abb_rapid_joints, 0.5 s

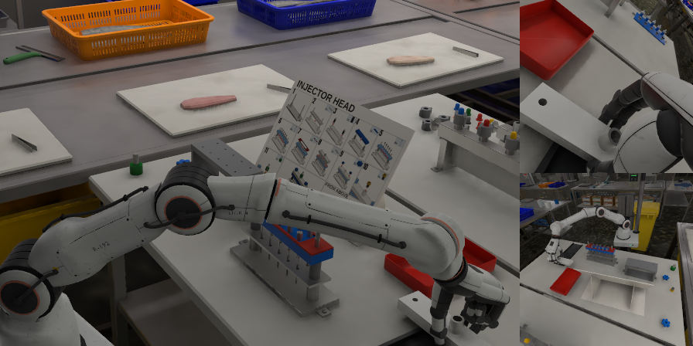R joints 50 49 52 13 61 -69, 644 -548 888, 0 0 -100, 98 -18 0, 50, tips 22 30 176, 34 101 178, 9 101 178, -14 58 81, -31 59 73. Torso joints 401. Base. Camera -441 -1088 1811, 63 63 -46, 72 -69 4
MoveAbsJ [50.5,49.3,51.9,12.6,61.5,-69.1], vmax, fine, tool0;
g_MoveTo 50.0;
Set_thumb [21.5,29.9,176.4];
Set_index [33.7,101.2,178.0];
Set_middle [8.6,101.3,178.2];
Set_ring [-14.3,58.4,80.9];
Set_little [-30.7,58.7,72.9];
Set_torso [401.1];
Set_base [0.0,0.0,0.0];

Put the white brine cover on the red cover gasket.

MoveAbsJ [50.6,48.7,50.3,11.1,63.8,-68.6], vmax, fine, tool0;
g_MoveTo 35.4;
Set_thumb [23.6,57.9,169.9];
Set_index [31.8,87.6,175.1];
Set_middle [8.1,86.9,173.9];
Set_ring [-14.5,59.6,79.9];
Set_little [-30.7,59.6,72.1];
